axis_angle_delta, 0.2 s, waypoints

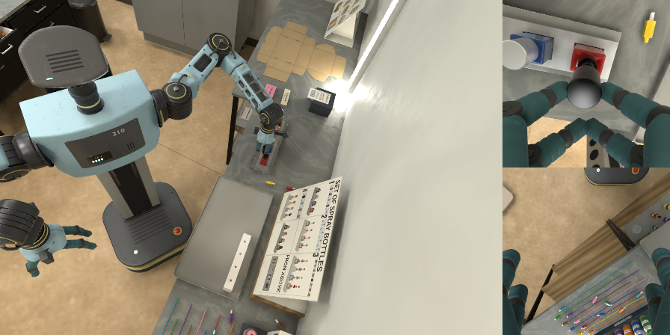R 357 -202 399, 0 0 -100, 0 100 0, 112, tips 19 -66 131, 19 66 131, -19 66 131, -19 -66 131. L 186 548 134, 0 0 -100, 78 -62 -1, 22, tips 18 17 131, 19 -21 132, -19 -5 127, -19 6 127. Base. Camera 711 15 1198, -37 35 -86, 51 85 13

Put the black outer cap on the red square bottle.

right position: 0.1 0.0 0.0
left position: 0.7 0.4 -2.1; rotation: 0.66 0.75 0.00 2.1; gripper: 0.7; thumb: 0.0 -2.0 -0.8; index: 0.0 3.2 -1.6; middle: 0.0 1.5 -0.9; ring: 0.0 -1.4 -0.8
base: 0.0 0.0 0.0
